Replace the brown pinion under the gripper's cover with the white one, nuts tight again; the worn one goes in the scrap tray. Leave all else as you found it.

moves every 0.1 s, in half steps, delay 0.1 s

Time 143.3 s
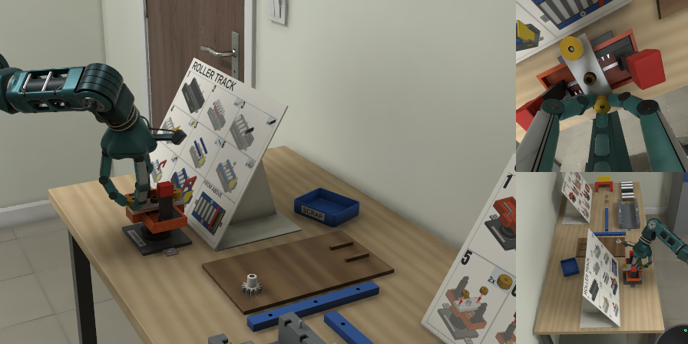C522 R446635553500600500457500410019t500481652i516509652m486508652e378581564

hold
hold
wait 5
R502500502t500509497i487493494m510495495
R504498503500502500500t500502499i496498499m503498499
R504498503500504500500t500499500i501500500m499500500
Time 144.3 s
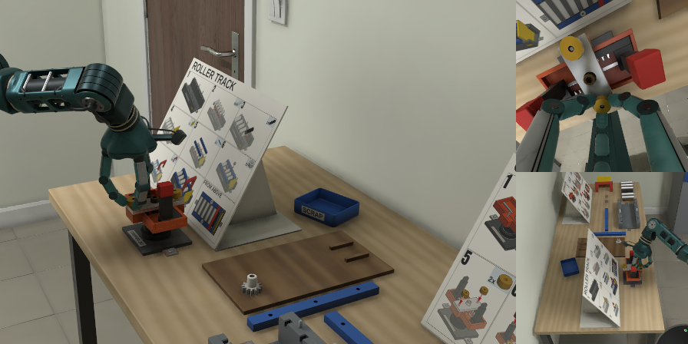C522 R446635553500600500457500410019t500481652i516509653m486508652e378581564

R504500503500510500500t500499500
R504500503500546500500t500498499i501501499m499501499
R502502500500584500500t500497499i502501499m499501499
R500500500500606500500t500496500i503502500m498501499
R498500502500612500500t500499500
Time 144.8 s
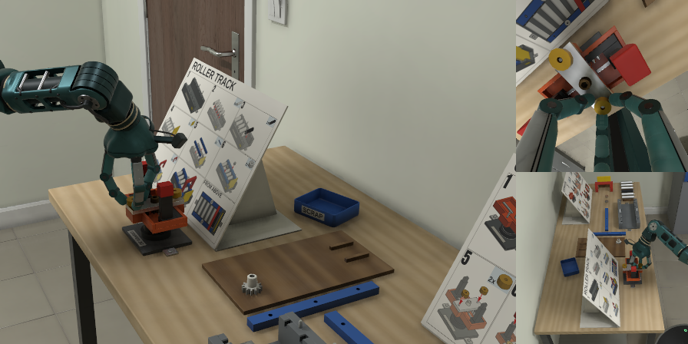C522 R447635553500600500431500427025t500478652i518511652m483510652e374582566

R498500502498612500500
R500500502498604498500t500500501i501501500m498501500
R502498500498568498500m498501501
R502500500t500499501m498501501
Rt500499500
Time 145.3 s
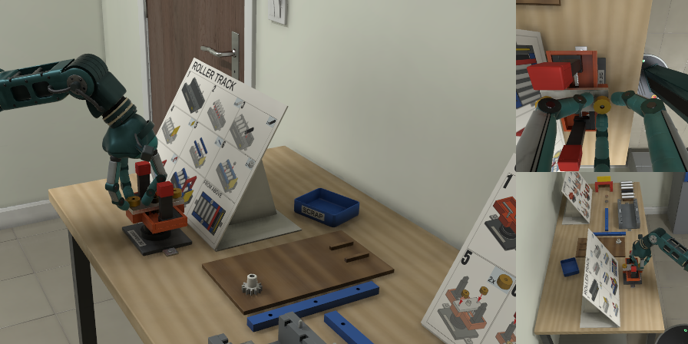C522 R446635553500600500400500506030t500477652i521512653m480511652e365584572

R500500500500500500500m499501500
hold
hold
Rt500503500i497499500m502499500
Rt500505500i496497500m504498500
Rt500505500
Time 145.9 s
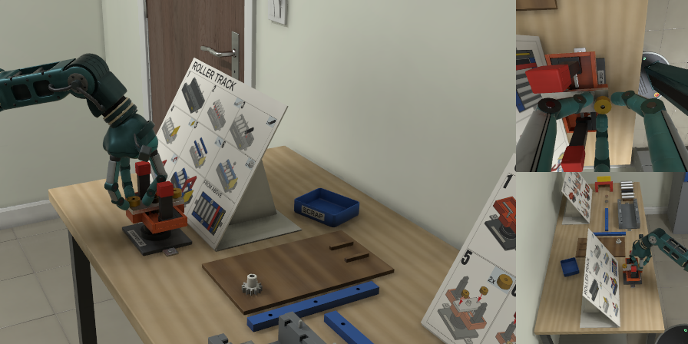C522 R447635553500600500400500508030t500477652i520512653m480512652e366584572

Rt500505500i495497500m504498500
Rt500505500i500500499m504498500
Rt500501500i500500499m504497500
Rt500503498i495497497m503498498
Rt500508496i488493495m509495495
R498500500500492500500t500510495i485491493m511494493
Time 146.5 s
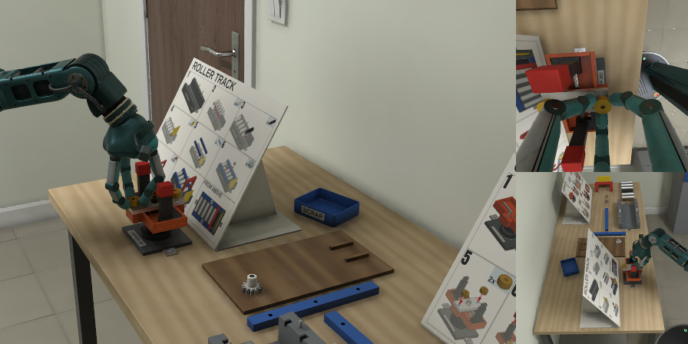C522 R446635553500600500400500508022t500482653i518510652m484509653e366584572

R498500500500456500500i487492494m511494494
R498500500500416502500
R500500500500392500500t500511495
R500500500502388500500t500512495i486491493m512493494
R500500500502386500500t500513494i484490492m514492492
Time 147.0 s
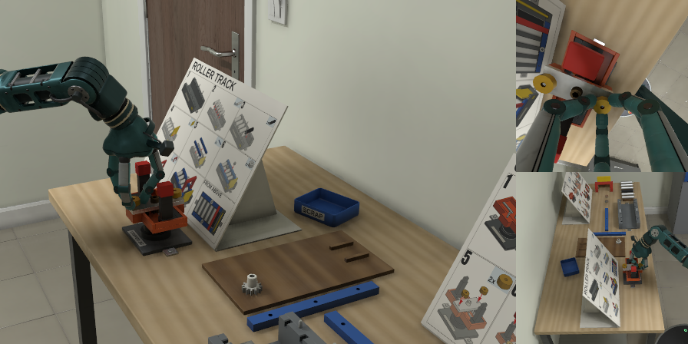C522 R446635553500600499413500451020t500482652i517510652m485509652e369584569

R500500500502394500500i483490491m515492492
R502500500502430500500t500513494
R502500502500472500500
hold
R500500502500500500500
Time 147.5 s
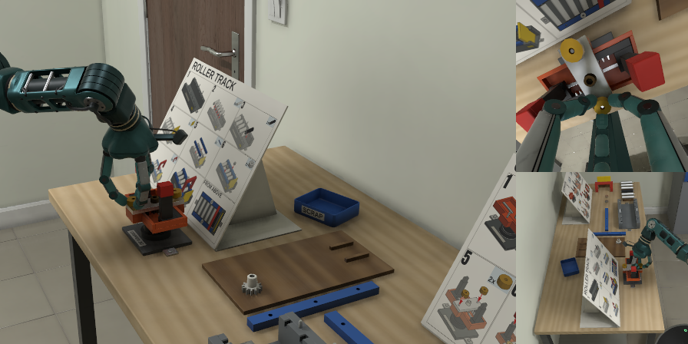C522 R446635553500600500457500410019t500483652i516510652m485509652e378580564

hold
hold
R500500500t500510496i488492494m512493494
R500500500500504500500t500503498i496497498m504498498
Rt500499500i501500500m499500500
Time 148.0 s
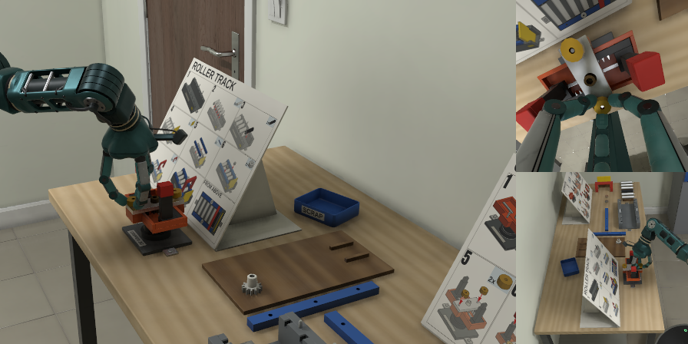C522 R446635553500600500457500410020t500482652i517510652m485509652e378580564

R500500500498510500500t500499500i501501500
R500500500498546500500t500498500i501501500m499501500
R500500500500586500500t500498500i502501500m498501500
R500500502500606500500t500496500i503502500m497502500
R498500502500610500500i502501500
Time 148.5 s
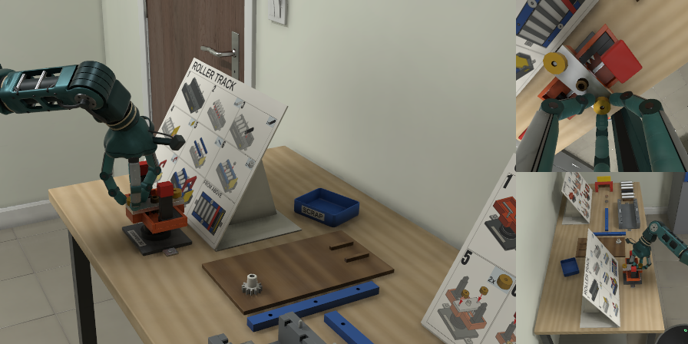C522 R446635553500600500425500434026t500479652i519511652m482510652e374582566

R498500500498612500500
R500500500498606498500t500499500m499501500
R504498501498568498500t500499500i501500500
R502500500500528498500
hold
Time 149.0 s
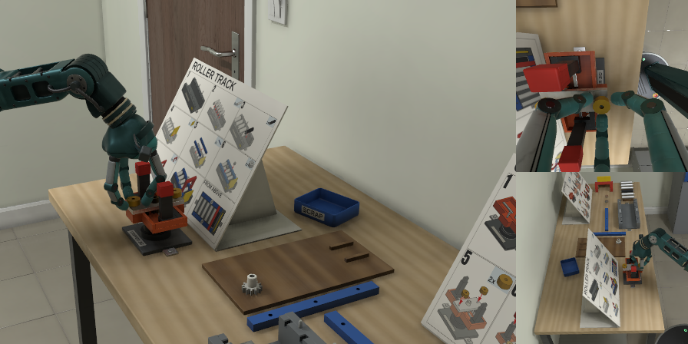C522 R446635553500600500400500507031t500476653i521512652m479512652e365585572

hold
hold
R500500502m499500500
Rt500505500i496497500m504498500
hold
Rt500505500i495497500m504498500
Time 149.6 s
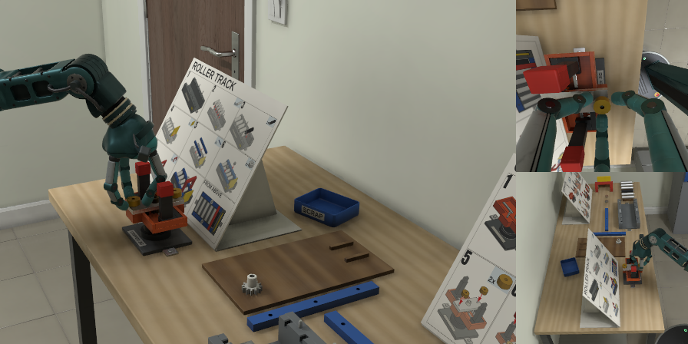C522 R446635553500600500400500508030t500477653i520512653m480512652e365585572

Rt500505500i495497500m504497500
Rt500500499i499500500m504498500
Rt500502499i498499499m501500500
Rt500507497i492495496m506496497
Rt500511496i487492493m511494494
R498500500500476502500t500511496m511493494
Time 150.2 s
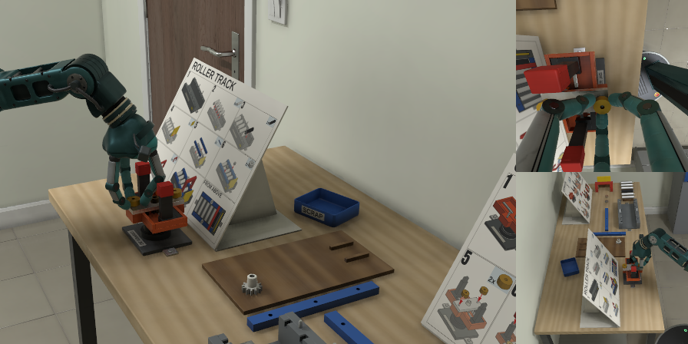C522 R446635553500600500400500508022t500481653i517510653m484509653e365585572

R498500500500434502500
R498500500500400500500i487492493m511494494
R498500500500388500500t500512495i485491492m513493493
R498500500502386500500t500513494i483490491m514492492
R500500498502386500500i483490490m515491491
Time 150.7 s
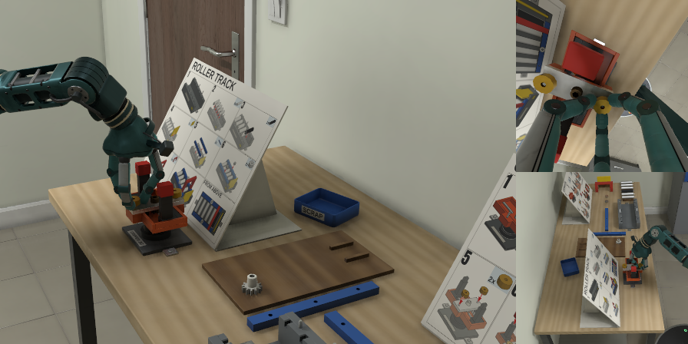C522 R446635553500600499413499452019t500482653i516509652m485509652e370583569

R500498500502408500500
R500498500502452500500
hold
Rt500509496i488492494m510494495
R500498500500500500500
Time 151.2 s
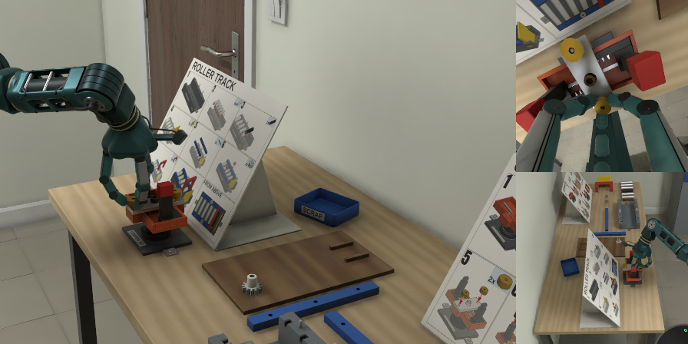C522 R446635553500600500456500410019t500482652i516509652m485509652e378581564

Rt500505498i494496497m505497497
Rt500501500i499500500m501500500
R500500500500502500500t500499500i501500500m499500500
Rt500499500i501501500
R500500500500526500500t500498499i501501499m499501499
R500500500500566500500t500497499i502501499m498501499
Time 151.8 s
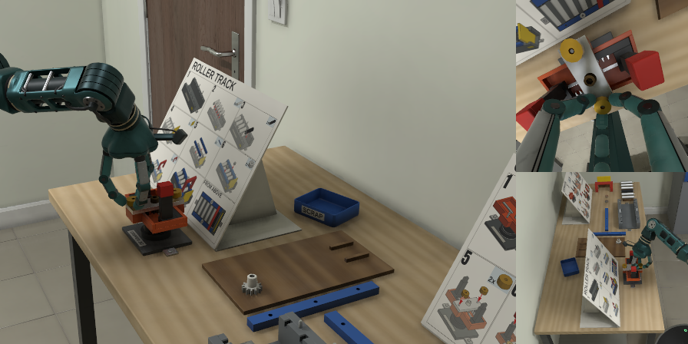C522 R446635553500600500456500410023t500480653i518510653m483510653e378581564

R500500500500598500500t500495500i504502500m496503500
R498500502498610500500t500496500i503502500
R498500502498612500500t500498500
R500500502498612500500
R502500500500588498500
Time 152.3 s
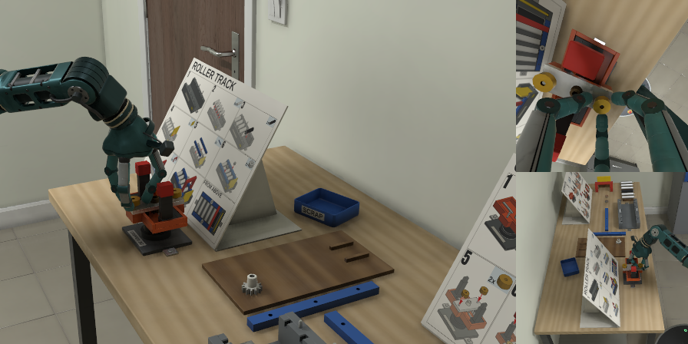C522 R446635553499600500405499468032t500475652i521512652m479512652e368584570

R502500500500546498500
R500500500
R500498500498502500500
hold
R500500502
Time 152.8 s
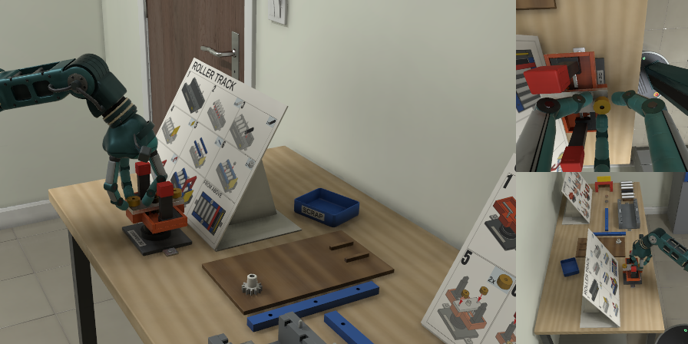C522 R446635553500600500400500508033t500475652i522512652m479512652e366584572

hold
Rt500504500i496498500m504498500
hold
Rt500504500i496498500m504498500
Rt500504500i496498500m504498500
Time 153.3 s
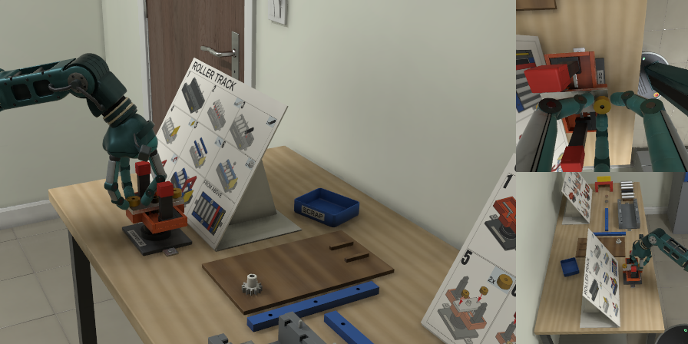C522 R446635553500600500400500508027t500478652i519511652m481511652e365585572

Rt500504500i496498500m504498500
R500500500t500499500i500500499m504498500
R500500500500476500500t500503499i496497498m504498498
R498502500502434500500t500508496i489494494m510495494
R500500498502402500500t500511496i487492494m511494494
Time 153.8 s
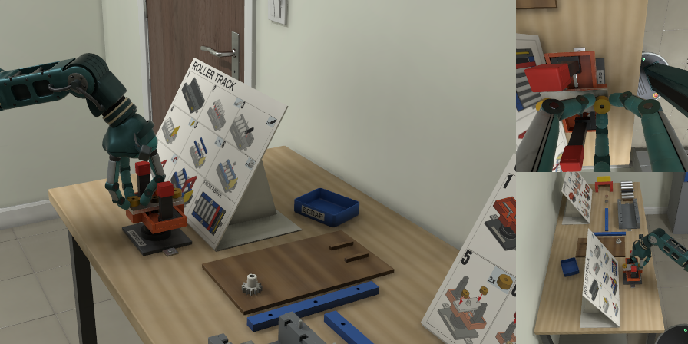C522 R446635553500600500400500502022t500480653i518510653m485509653e366584572

R500500500500388500500t500511495
R500500500500386500500t500511495i486492493m512493494
R500500500500386500500t500512494i485491492m513492492
R502498500502410500500t500513494i484490491m514492492
R502498502502452500500i484490491
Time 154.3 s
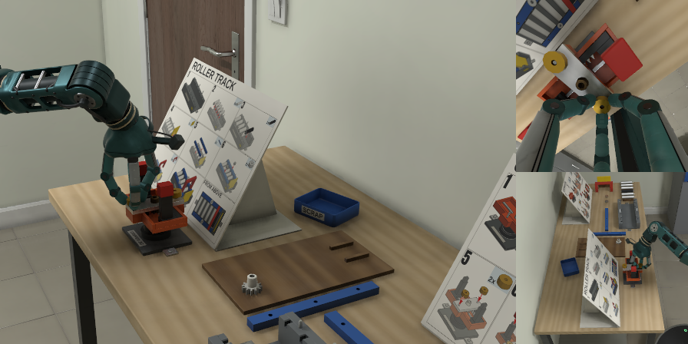C522 R446635553500600499439499421020t500481652i517510652m486508652e375582566

Ri484490491
hold
hold
Rt500506497i492495496m507496496
R502500500500504500500t500500499i499500500m501500500
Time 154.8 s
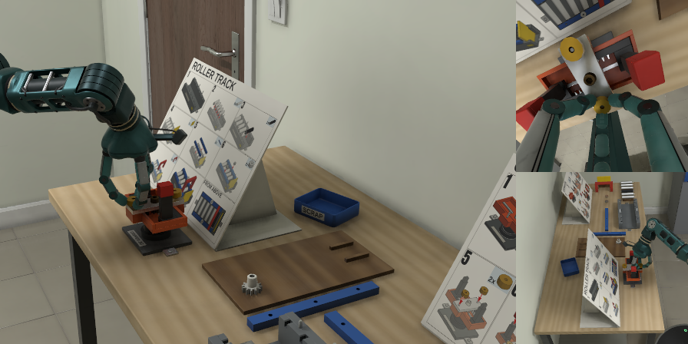C522 R446635553500600500457500410020t500482652i517510652m485508652e378580564

Rt500499500i501500500m499500500
R502500502500512500500t500499500i501501500m499501500
R502500502498546500500t500498500i502501500m499501500
R500500500498586500500t500497500i502501500m498501500
R498500500500608500500t500497500i502501500m498501499
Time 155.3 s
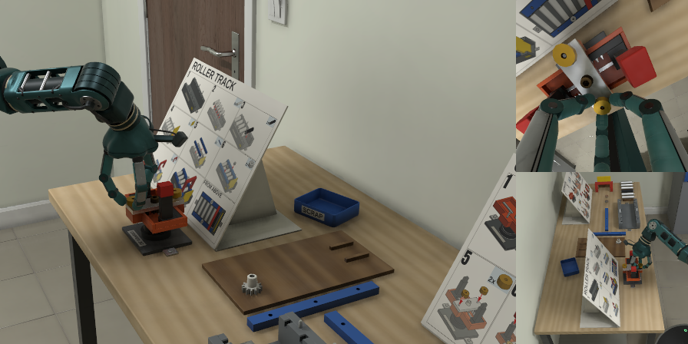C522 R446635553500600500439500421025t500479652i519511652m482510653e377581565

R498500500500612500500
R500500502498610500500t500499500m498501500
R502500500498604498500t500499500i501501500m498501500
R502498500498568498500
Rm499501500
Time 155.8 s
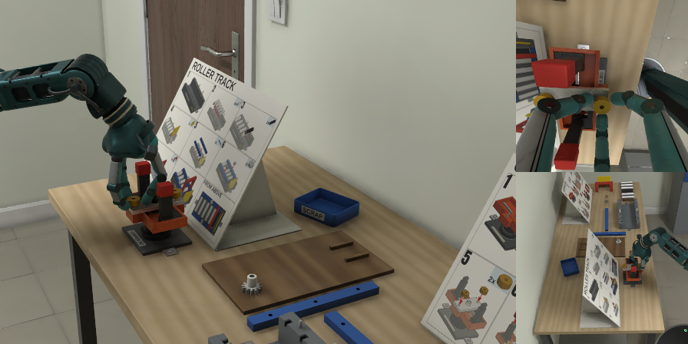C522 R446635553500600500400500503031t500476652i521512652m480512652e366584571

hold
hold
R500500500t500504501i496497500m503498501
R500500500500500500500
Rt500505500i496497500m504498500
Rt500506500i495497500m505497500
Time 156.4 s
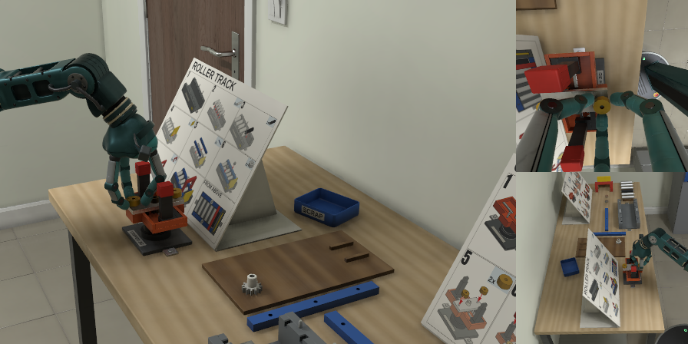C522 R446635553500600500400500508026t500479653i518511653m481511653e366584572

Rt500501500i495497500m505497500
Rt500502499i498499499m501499499
Rt500507497i493496496m507496496
Rt500512494i487492492m513493492
Rt500515493i483490490m517490491
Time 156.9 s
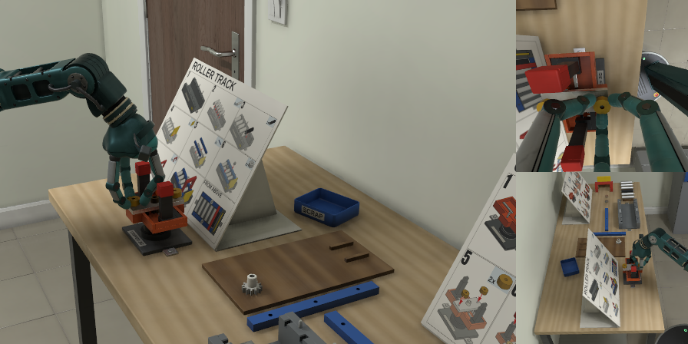C522 R446635553500600500400500508021t500481653i516509653m484509652e366584572

Rm516491491
R498500500500476500500
R498500500500434500500
R498500500500402500500
R498500500500388500500
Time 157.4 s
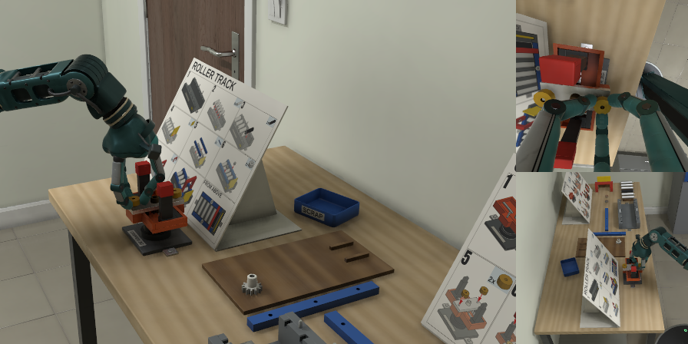C522 R446635553500600500402500479019t500482652i516509652m485509652e366584571

R500500500502386500500
R500500500502384500500
R500500500502410500500
R500500500502452500500
hold
